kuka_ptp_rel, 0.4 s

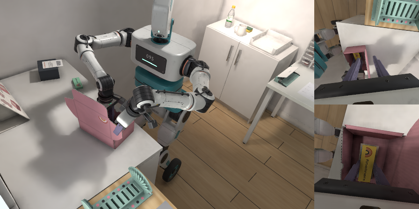R joints 101 8 -100 81 -78 84 -24, 471 9 39, 0 0 -100, 100 9 0, 48. L joints 103 33 -76 57 112 -104 -52, 559 191 220, -5 -42 -91, 99 9 -9, 50. Torso joints 318. Base. Camera 1056 666 973, -63 -40 -67, -61 79 10

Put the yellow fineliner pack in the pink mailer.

R: PTP_REL {A1 -0.24, A2 -0.10, A3 -0.11, A4 -0.01, A5 -0.24, A6 -0.14, A7 0.09}
R: GRIP(63.2)
L: PTP_REL {A1 -0.05, A2 0.03, A3 -0.01, A4 0.08, A5 -0.01, A6 0.06, A7 0.01}
